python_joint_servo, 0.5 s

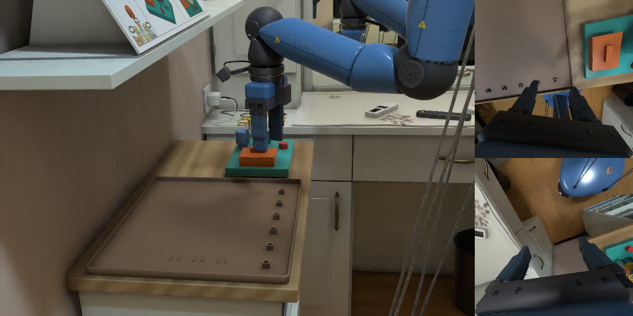R joints 35 -6 118 0 -112 -35, 334 -391 157, 0 0 -100, 0 100 0, 94. L joints -21 2 104 0 -105 -168, 419 87 123, 0 0 -100, -15 -99 0, 60. Torso joints 845. Base. Camera 81 1111 481, 35 -87 -34, -93 -35 -5
right.servo_j([0.604, -0.101, 2.059, 0.000, -1.958, -0.604])
right.gripper.move(0.094)
left.servo_j([-0.364, 0.027, 1.812, 0.000, -1.841, -2.931])
left.gripper.move(0.060)
torso.move(0.845)
base.move(0.000, 0.000, 0.000)

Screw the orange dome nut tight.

finish()
